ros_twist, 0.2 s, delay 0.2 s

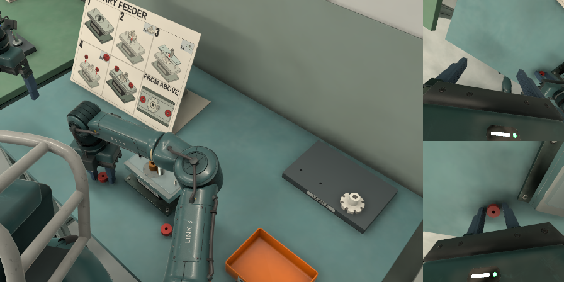R 408 138 14, 0 0 -100, 10 -100 0, 38. L 473 396 179, 0 0 -100, 0 -100 0, 110. Base. Camera -117 -350 874, 63 23 -74, 35 -94 0

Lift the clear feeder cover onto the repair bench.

right_twist: {linear: {x: 0.000, y: 0.001, z: 0.189}, angular: {x: 0.01, y: 0.00, z: -0.29}}
right_gripper: {position: 0.041}
left_twist: {linear: {x: 0.000, y: 0.000, z: 0.000}, angular: {x: 0.00, y: 0.00, z: 0.00}}
left_gripper: {position: 0.110}
cmd_vel: {linear: {x: 0.000, y: 0.000}, angular: {z: 0.00}}
